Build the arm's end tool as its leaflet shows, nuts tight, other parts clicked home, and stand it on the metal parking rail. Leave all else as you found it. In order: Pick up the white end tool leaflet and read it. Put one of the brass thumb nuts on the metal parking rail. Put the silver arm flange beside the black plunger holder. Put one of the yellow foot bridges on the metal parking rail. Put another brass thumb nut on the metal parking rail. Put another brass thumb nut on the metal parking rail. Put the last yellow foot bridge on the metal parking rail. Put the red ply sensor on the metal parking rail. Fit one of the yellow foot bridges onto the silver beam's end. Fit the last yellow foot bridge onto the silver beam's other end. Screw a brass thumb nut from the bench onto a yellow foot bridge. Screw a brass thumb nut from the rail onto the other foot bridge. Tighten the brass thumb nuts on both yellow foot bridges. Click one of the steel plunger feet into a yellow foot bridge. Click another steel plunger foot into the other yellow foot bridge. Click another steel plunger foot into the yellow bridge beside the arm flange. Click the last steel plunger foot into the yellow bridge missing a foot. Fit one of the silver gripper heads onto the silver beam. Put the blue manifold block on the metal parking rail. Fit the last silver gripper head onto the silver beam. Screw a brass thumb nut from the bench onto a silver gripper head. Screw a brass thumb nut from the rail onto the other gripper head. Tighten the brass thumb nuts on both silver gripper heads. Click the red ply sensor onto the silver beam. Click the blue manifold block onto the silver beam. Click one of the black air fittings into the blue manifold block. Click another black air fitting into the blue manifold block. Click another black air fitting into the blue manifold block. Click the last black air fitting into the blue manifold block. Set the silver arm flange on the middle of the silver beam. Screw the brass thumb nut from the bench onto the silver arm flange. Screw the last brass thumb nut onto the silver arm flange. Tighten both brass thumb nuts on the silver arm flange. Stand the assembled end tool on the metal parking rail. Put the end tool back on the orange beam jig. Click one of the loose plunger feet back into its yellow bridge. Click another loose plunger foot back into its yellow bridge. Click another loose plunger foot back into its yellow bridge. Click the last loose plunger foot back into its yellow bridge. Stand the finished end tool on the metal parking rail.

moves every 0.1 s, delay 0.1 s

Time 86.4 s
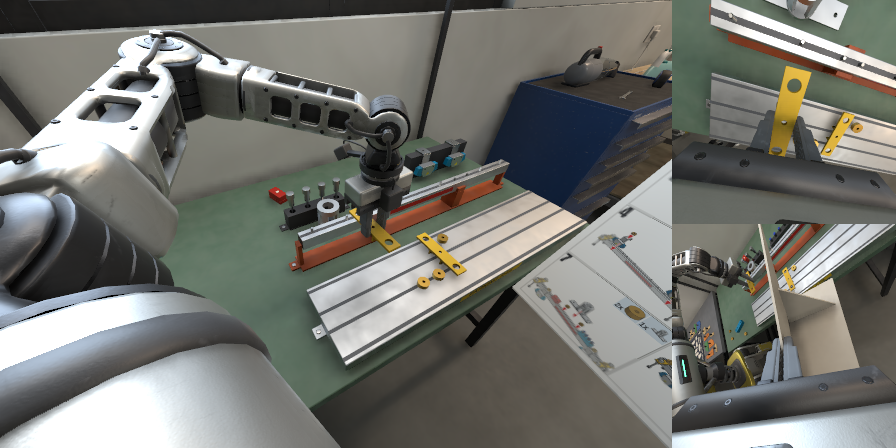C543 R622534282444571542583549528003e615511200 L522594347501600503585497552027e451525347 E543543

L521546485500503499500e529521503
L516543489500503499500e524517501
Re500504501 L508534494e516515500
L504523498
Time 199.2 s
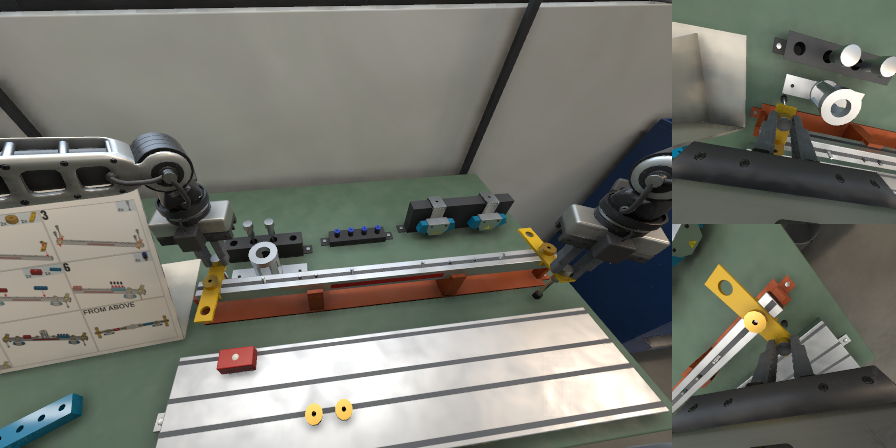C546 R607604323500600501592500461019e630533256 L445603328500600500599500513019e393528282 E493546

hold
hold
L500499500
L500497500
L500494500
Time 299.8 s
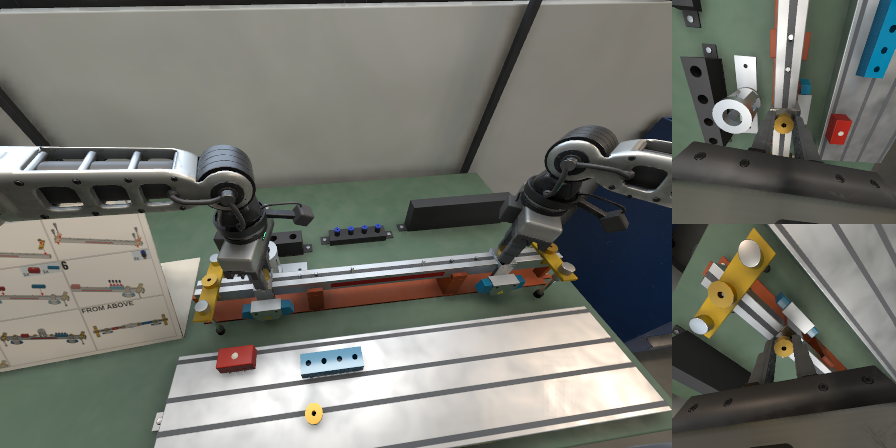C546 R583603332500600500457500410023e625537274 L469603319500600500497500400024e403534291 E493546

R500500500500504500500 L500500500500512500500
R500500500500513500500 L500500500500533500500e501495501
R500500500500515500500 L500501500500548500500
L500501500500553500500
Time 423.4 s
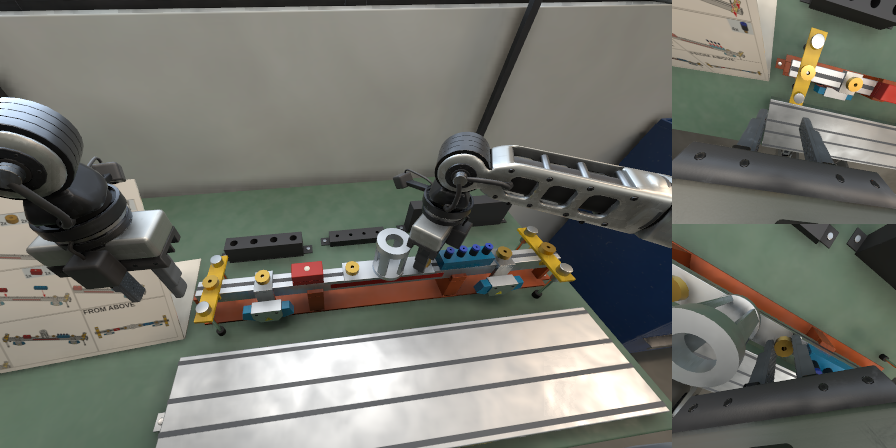C546 R543603328501600500571500571023e607550296 L441583300500600500599500512045e380524263 E493546

R501500499500557500500
R501500499500557500500
R501500499500557500500
R500500499500557500500
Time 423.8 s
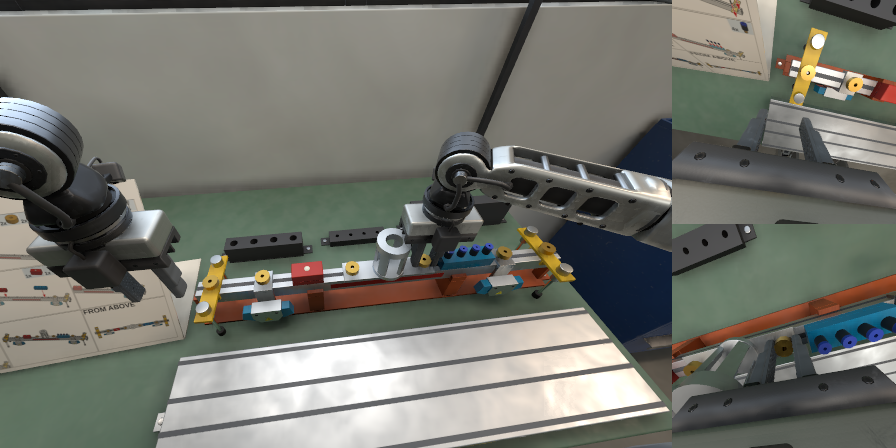C546 R543603328500600500600500505023e607551296 L441583300500600500599500512045e380524263 E493546

R500500499500557500500
R500500499500557500500
R500500499500557500500
R500500500500557500500e500502499
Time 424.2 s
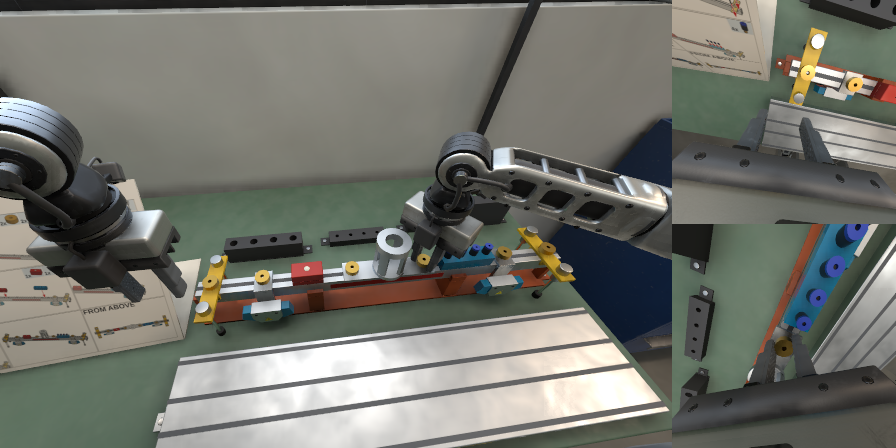C546 R543603328500600499562500422023e607553295 L441583300500600500599500512045e380524263 E493546

R500500500500553500500
R500500500500534500500
hold
hold
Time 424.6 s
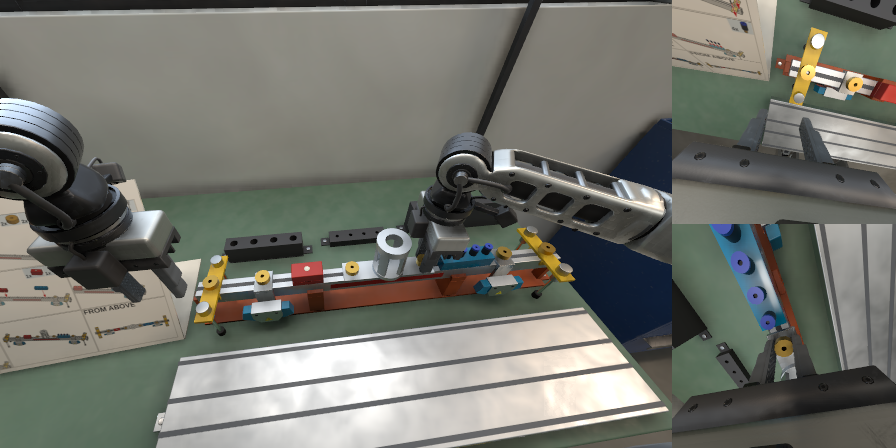C546 R543604328500600500497500400023e607555295 L441583300500600500599500512045e380524263 E493546

hold
R500500500500500500514
R500500500500500500510
hold
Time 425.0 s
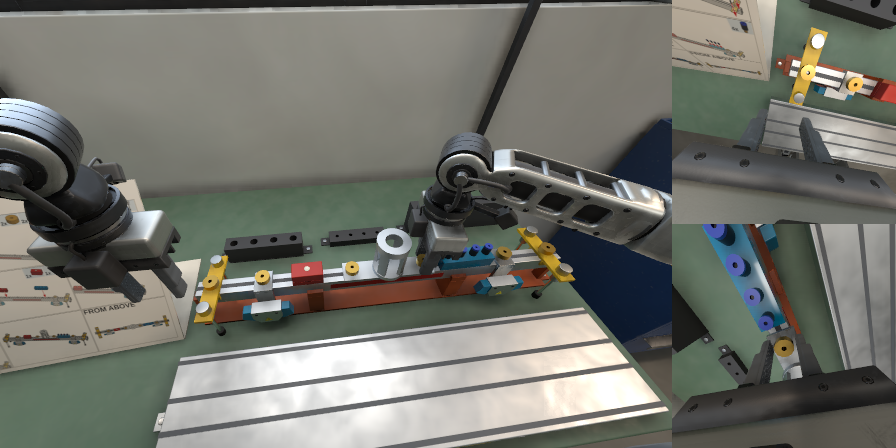C546 R543604328500600500495500400037e607555294 L441583300500600500599500512045e380524263 E493546

hold
R500500500500487500500
R500500500500465500500
R500500500500449500500
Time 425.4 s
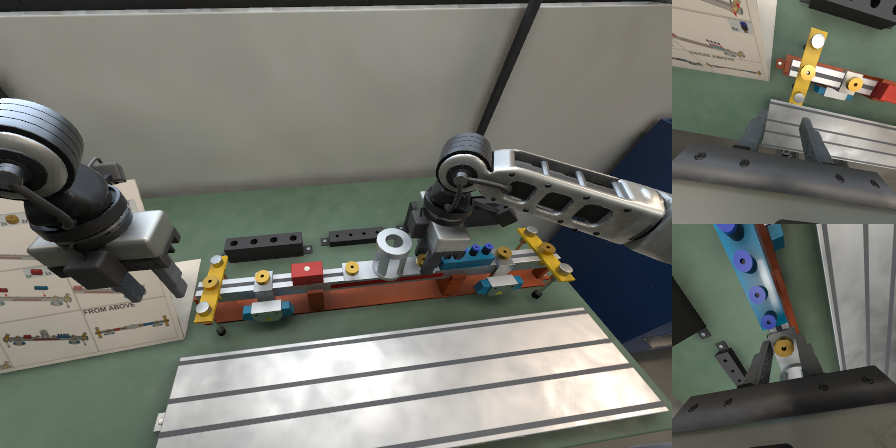C546 R543604328500600499509500400033e607555295 L441583300500600500599500512045e380524263 E493546

R500500500500444500500
R500500500500443500500
R500500500500443500500
R500500500500443500500
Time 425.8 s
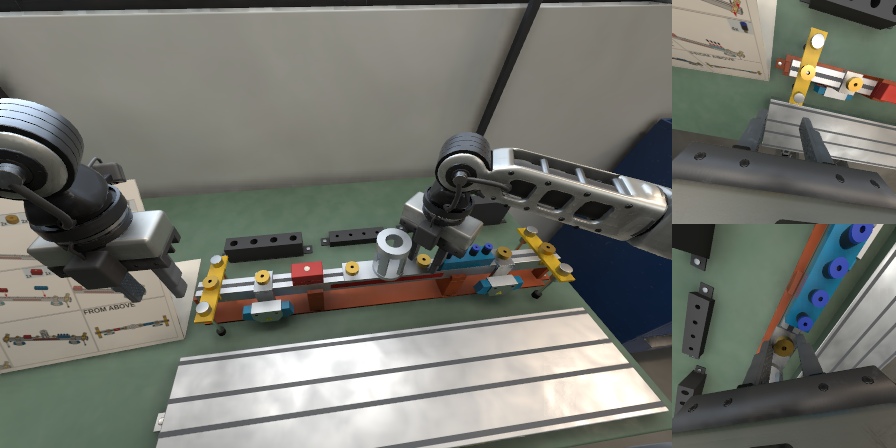C546 R543603328500600499579500439033e607553295 L441583300500600500599500512045e380524263 E493546

R500500500500443500500e502493501
R500500500501443500500
R500500500500443500500
R501500500500443500500
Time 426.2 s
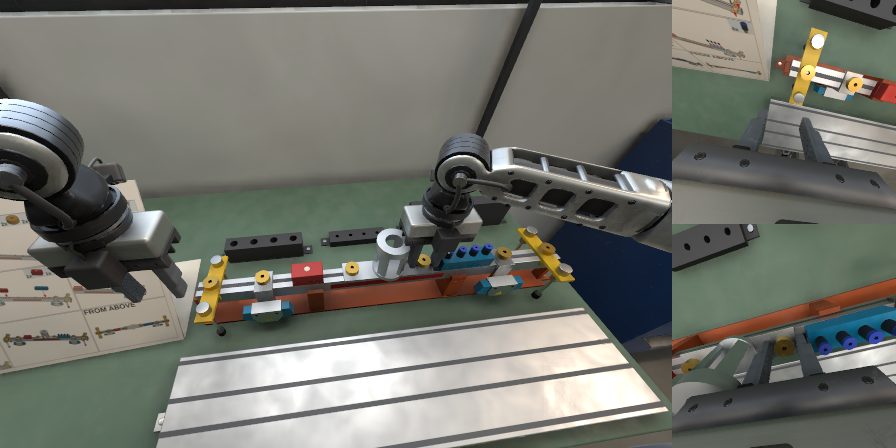C546 R543604327501600500598499519033e607551296 L441583300500600500599500512045e380524263 E493546

R500500500500444500500
R500500500500444500500
R500500500500443500500
R500500500500443500500
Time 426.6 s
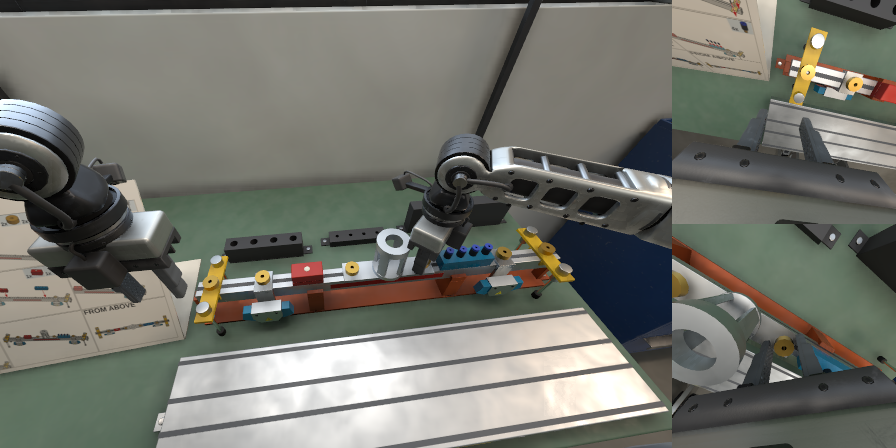C546 R543604328501600500552499585033e607549296 L441583300500600500599500512045e380524263 E493546

R500500500500443500500
R500500500500443500500e501493501
R500500500500443500500
R500500500500443500500
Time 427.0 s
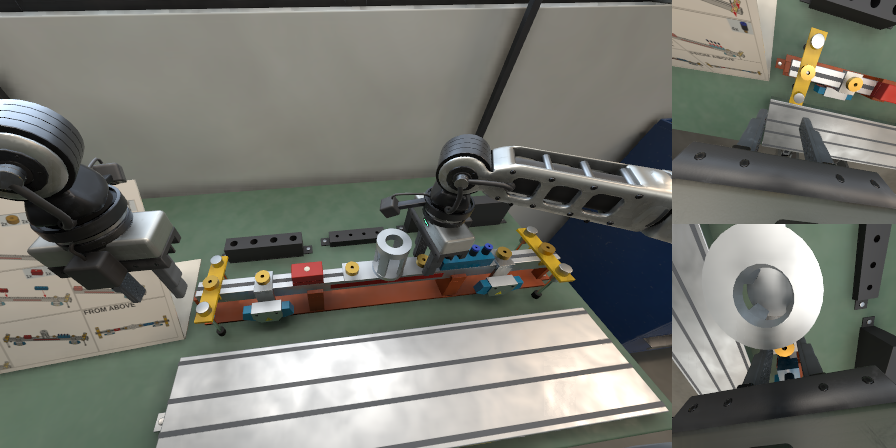C546 R543604328500600501471499596033e608548296 L441583300500600500599500512045e380524263 E493546

R500500500500443500500
R500500500500443500500
R500500500500443500500
R500500500500443500500
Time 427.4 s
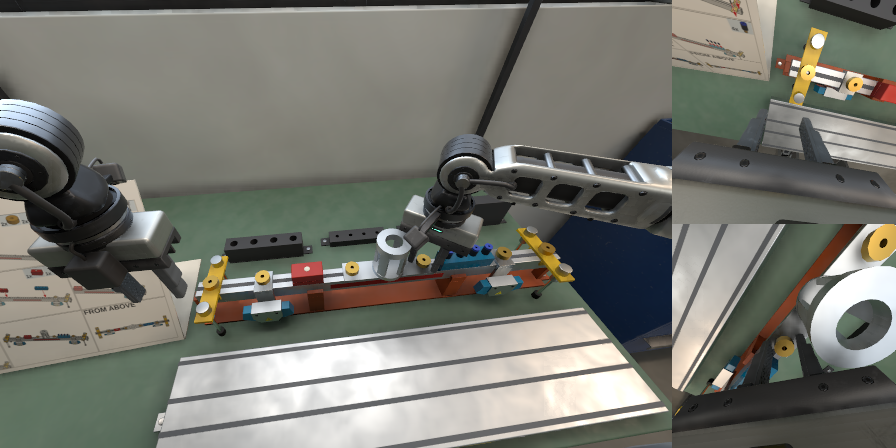C546 R543604328500600501409499542033e608546296 L441583300500600500599500512045e380524263 E493546

R500500500500443500500
R500500500500443499500
R500500500500443499500
R500500500500456500500e499494502
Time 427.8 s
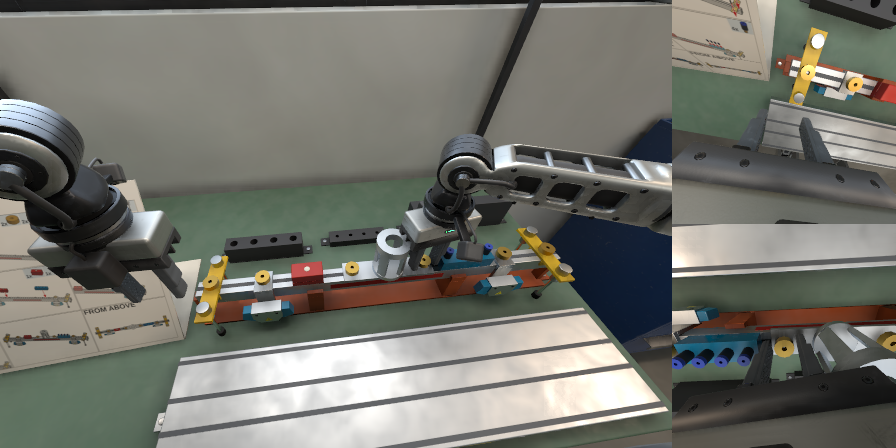C546 R543604327500600500408500460033e608545296 L441583300500600500599500512045e380524263 E493546

R500500500500478500500
hold
R500500500
hold
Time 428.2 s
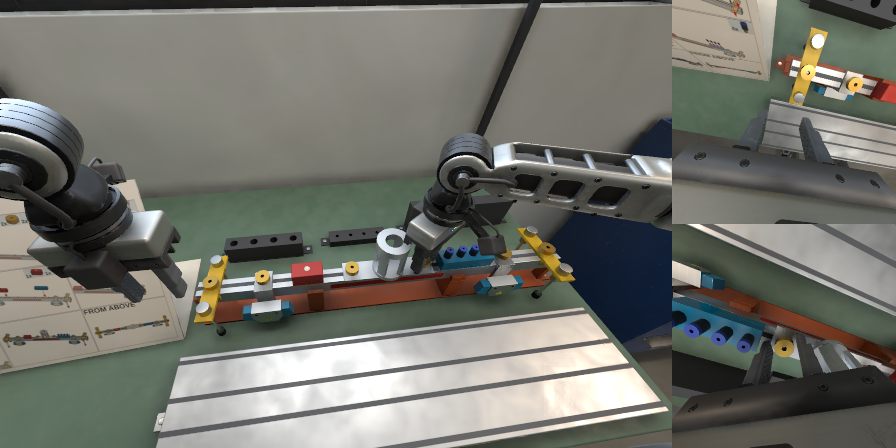C546 R543604328500600500424500435033e608543297 L441583300500600500599500512045e380524263 E493546

R500500500500500500467
hold
hold
hold
R500500500500513500500
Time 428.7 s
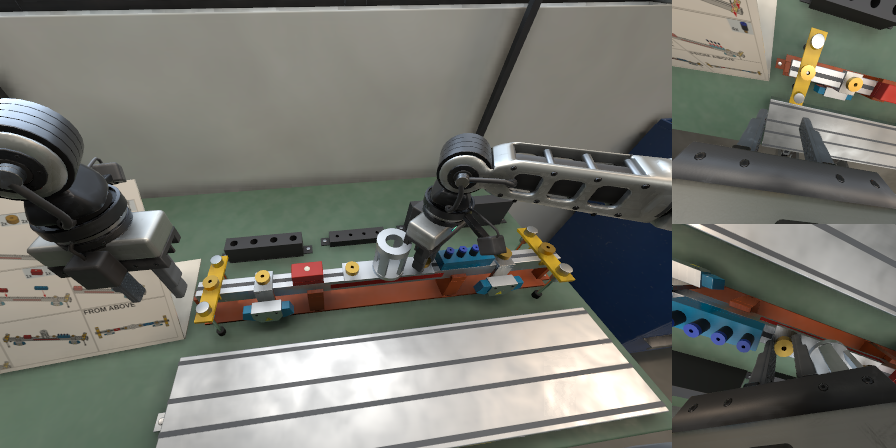C546 R543604328500600500424500435023e608543297 L441583300500600500599500512045e380524263 E493546

R500500500500535500500
R500500500500551500500
R500500500500556500500
R500500500500557500500
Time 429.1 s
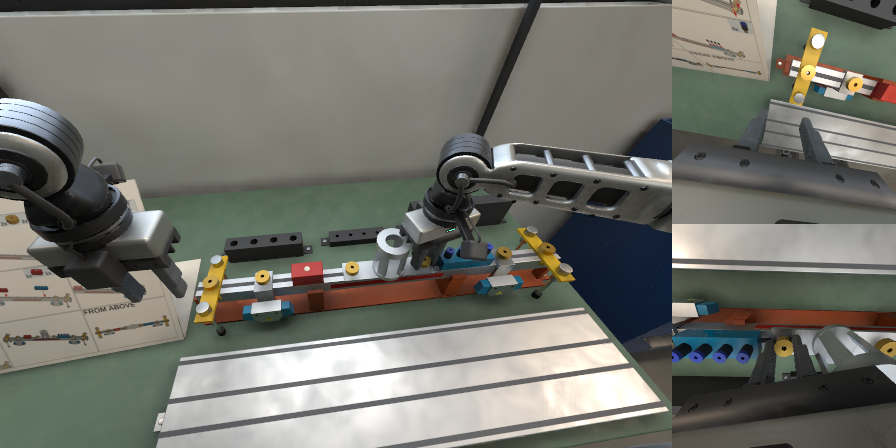C546 R543604328500600500404500473023e608544297 L441583300500600500599500512045e380524263 E493546

R500500500500557500500
R500500500500557500500
R500500500500557500500
R500500500500557500500e500501500
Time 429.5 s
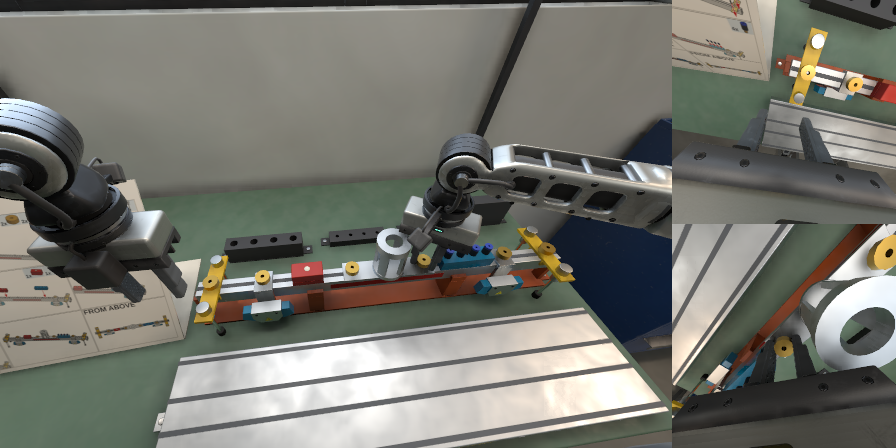C546 R543604328500600500410500544023e608546296 L441583300500600500599500512045e380524263 E493546

R501500500500557500500
R501500500500558500500
R501500500500558500500
R501500500500557500500
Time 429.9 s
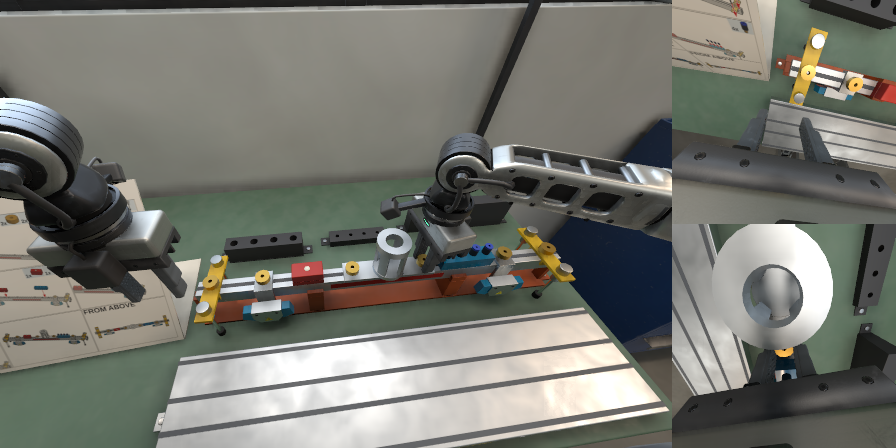C546 R543604328500600500484500599023e608547296 L441583300500600500599500512045e380524263 E493546

R501500500500557500500
R501500500500557500500
R501500500500557500500e501501499
R501500500500557500500
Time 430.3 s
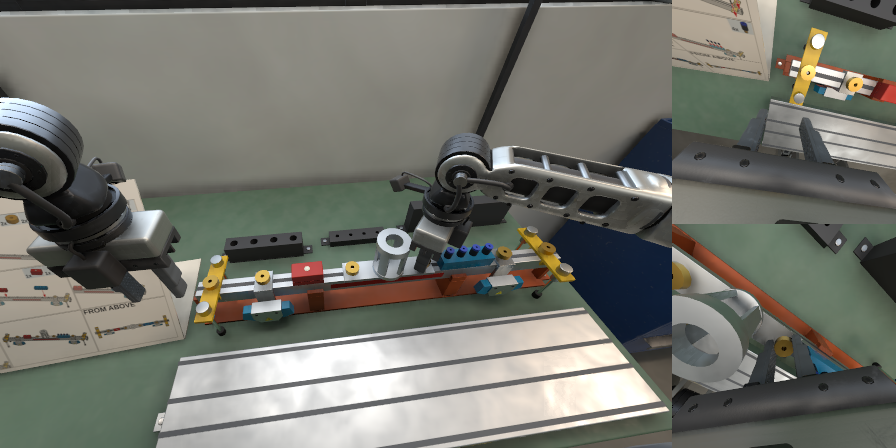C546 R543604328500600500563500578023e607550296 L441583300500600500599500512045e380524263 E493546

R501500500500557500500
R501500500500557500500
R500500500500557500500
R500500500500557500500
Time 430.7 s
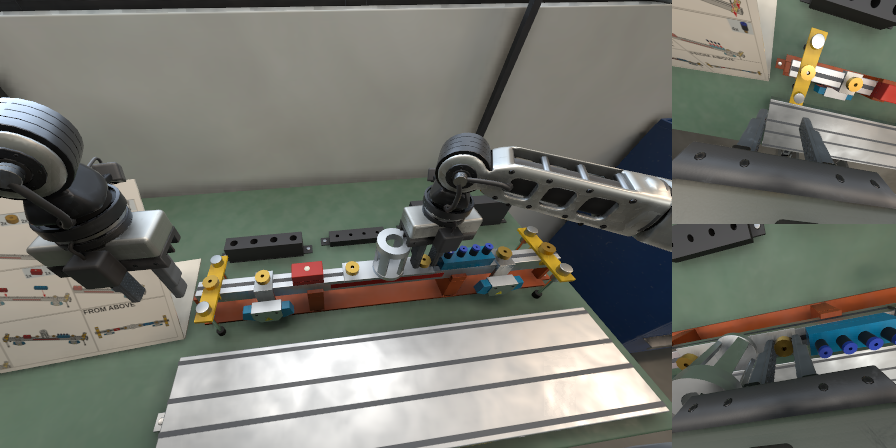C546 R543604328500600500600500505023e607551296 L441583300500600500599500512045e380524263 E493546

R500501500500557500500
R500501500500557500500
R500501500500557500500
R500501500500557500500e500502499
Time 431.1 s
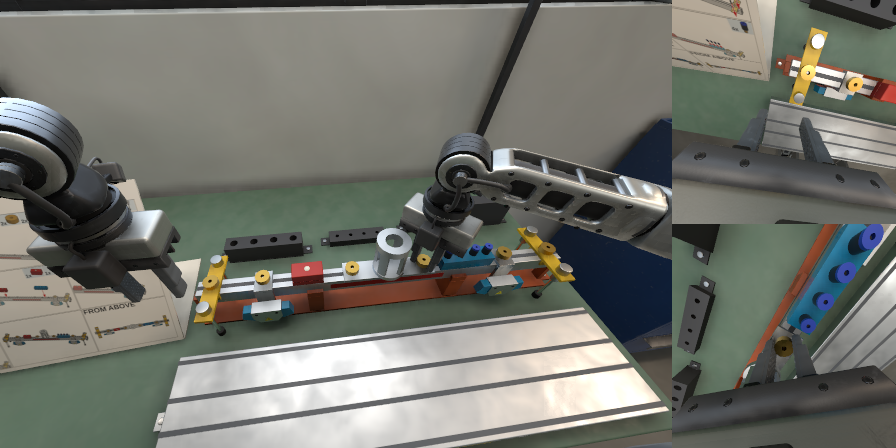C546 R543604328500600500570500429023e607553295 L441583300500600500599500512045e380524263 E493546

R500501500500557500500
R500501500500545500500
R500501500500522500500
R500501500500506500500
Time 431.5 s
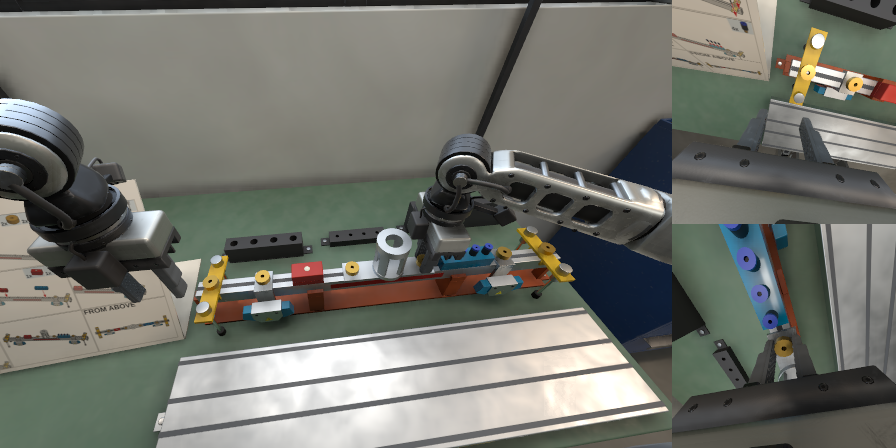C546 R543604328500600500500500400023e607555295 L441583300500600500599500512045e380524263 E493546

hold
hold
R500501500500499500515
R500501500500499500510
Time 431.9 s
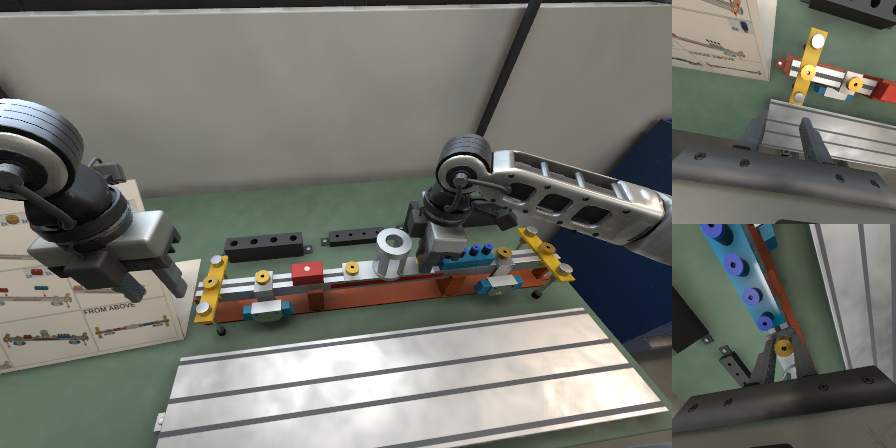C546 R543604328500600500494500400023e607555294 L441583300500600500599500512045e380524263 E493546

hold
R500500500500500500500
R500499500500487500500
R500499500500465500500
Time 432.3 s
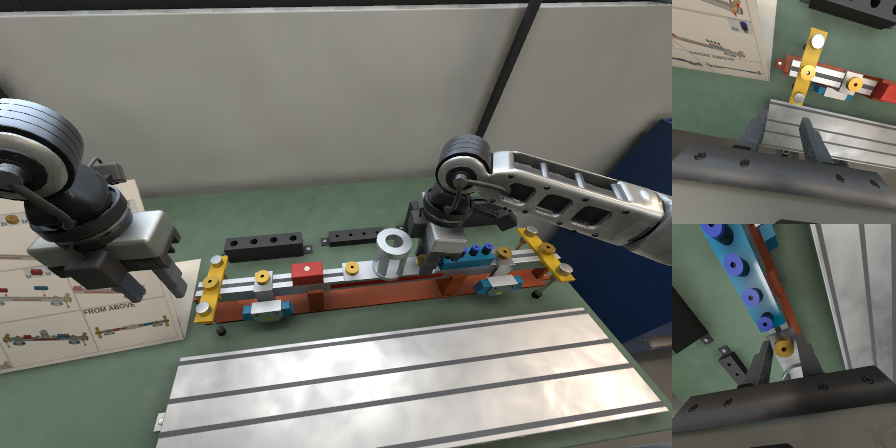C546 R543604328500600500495500400033e607555294 L441583300500600500599500512045e380524263 E493546

R500500500500448500500
R500500500500443500500
R500500500500442500500
R500500500500442500500
